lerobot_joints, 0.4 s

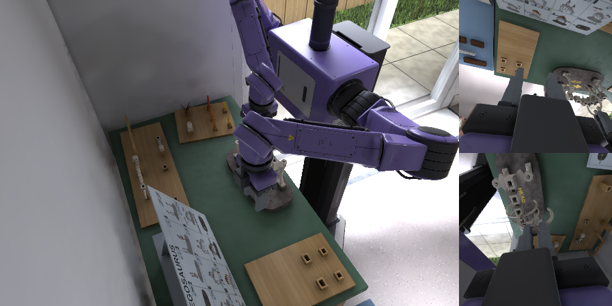R joints 151 -6 64 103 -5 -85 10, 310 69 1087, 0 -18 -98, 100 2 0, 13. L joints 147 61 49 104 -23 -118 75, 459 320 1151, 0 0 -100, 0 -100 0, 40. Torso joints 771. Base. Camera 707 721 1822, -29 -61 -74, -89 46 -4
{"right_j1.pos": 150.9, "right_j2.pos": -6.2, "right_j3.pos": 64.3, "right_j4.pos": 102.6, "right_j5.pos": -5.3, "right_j6.pos": -84.6, "right_j7.pos": 10.2, "right_grip.pos": 14, "left_j1.pos": 147.4, "left_j2.pos": 60.8, "left_j3.pos": 49.5, "left_j4.pos": 104.0, "left_j5.pos": -23.3, "left_j6.pos": -118.2, "left_j7.pos": 75.0, "left_grip.pos": 43, "t1.pos": 770.7, "forward.pos": 0.0, "left.pos": 0.0, "turn_left.pos": 0.0}

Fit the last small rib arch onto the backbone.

{"right_j1.pos": 152.9, "right_j2.pos": -8.2, "right_j3.pos": 67.1, "right_j4.pos": 107.8, "right_j5.pos": -5.6, "right_j6.pos": -78.8, "right_j7.pos": 12.8, "right_grip.pos": 0, "left_j1.pos": 147.4, "left_j2.pos": 60.8, "left_j3.pos": 49.5, "left_j4.pos": 104.0, "left_j5.pos": -23.3, "left_j6.pos": -118.1, "left_j7.pos": 75.0, "left_grip.pos": 43, "t1.pos": 770.6, "forward.pos": 0.0, "left.pos": 0.0, "turn_left.pos": 0.0}
